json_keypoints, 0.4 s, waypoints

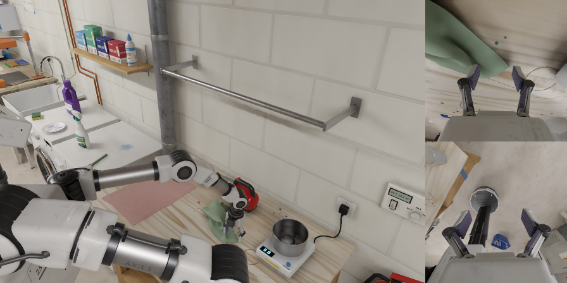R 564 -247 482, 0 0 -100, 0 -100 0, 96. L 631 467 32, -6 4 -100, 81 -58 -7, 66. Camera 551 -549 1100, -1 87 -50, 100 0 -1
{"right": {"points": [564.3, -246.8, 602.3, 564.0, -188.9, 482.3, 564.0, -304.9, 482.4]}, "left": {"points": [638.4, 461.6, 152.2, 666.0, 441.8, 29.3, 596.6, 492.0, 35.6]}}

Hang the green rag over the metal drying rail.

{"right": {"points": [564.2, -246.8, 602.3, 564.0, -188.8, 482.3, 564.0, -304.8, 482.3]}, "left": {"points": [638.9, 464.2, 133.2, 666.7, 444.7, 10.3, 596.6, 493.9, 16.7]}}
